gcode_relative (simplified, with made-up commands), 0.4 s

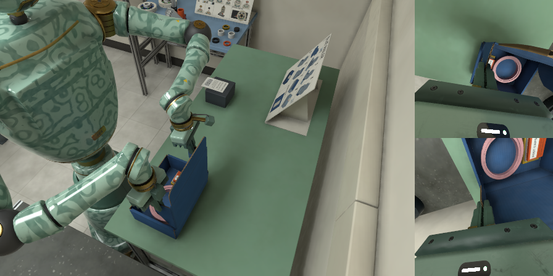R 476 -106 987, 18 0 -98, -1 100 0, 2. L 453 115 987, 18 3 -98, 17 -99 0, 2. Base. Camera 772 -327 1726, -32 54 -78, 87 50 -1

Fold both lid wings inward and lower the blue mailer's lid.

T1 G91 G1 X-14.8 Y-1.0 Z-6.4 A0.7 B-6.4 C-0.4 S3.5
T2 G91 G1 X-13.4 Y-1.8 Z-6.3 A0.6 B-6.4 C0.1 S3.5
